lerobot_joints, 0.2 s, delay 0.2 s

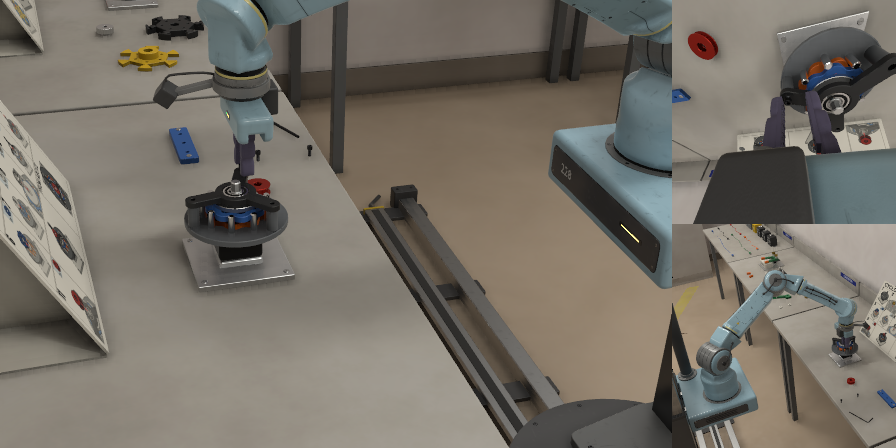R joints -25 58 -52 83 27 73 124, 657 -29 120, 0 -2 -100, -1 100 -2, 22. Torso joints 531. Base. Camera 921 1212 743, -26 -83 -49, -96 29 2
{"j1.pos": -25.4, "j2.pos": 58.1, "j3.pos": -51.6, "j4.pos": 82.7, "j5.pos": 27.2, "j6.pos": 73.1, "j7.pos": 123.9, "grip.pos": 31, "t1.pos": 531.0, "forward.pos": 0.0, "left.pos": 0.0, "turn_left.pos": 0.0}

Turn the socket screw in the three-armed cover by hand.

{"j1.pos": -25.7, "j2.pos": 58.5, "j3.pos": -52.5, "j4.pos": 82.7, "j5.pos": 28.1, "j6.pos": 73.8, "j7.pos": 126.9, "grip.pos": 47, "t1.pos": 531.0, "forward.pos": 0.0, "left.pos": -0.1, "turn_left.pos": 0.0}
